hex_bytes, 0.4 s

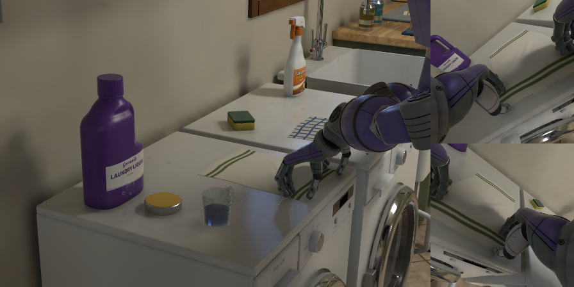R 301 680 1679, -2 100 1, -82 -2 58, 30, tips 15 24 124, 21 70 126, 4 69 125, -13 71 121. L 207 680 1530, -2 100 1, 86 2 -50, 31, tips 15 -24 124, 21 -69 125, 4 -70 125, -12 -70 122. Camera 1545, 0 35 94, 100 -1 0

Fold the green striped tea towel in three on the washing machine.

8007F9824800800800AC48008008008008008008008008008008008008007FF826800800800AC8800800800800800800800800800800800800
